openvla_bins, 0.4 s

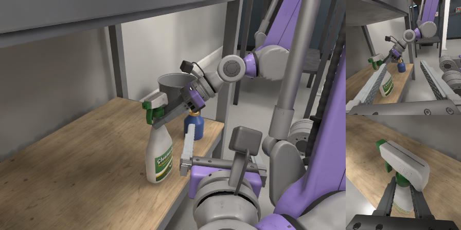R -45 17 655, -81 56 18, -14 -48 87, 30. L 77 33 402, 12 -42 90, 99 11 -9, 80. Camera 528, 0 -87 -48

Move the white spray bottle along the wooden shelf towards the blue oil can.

129 132 131 128 128 128 0 128 128 128 128 128 128 255
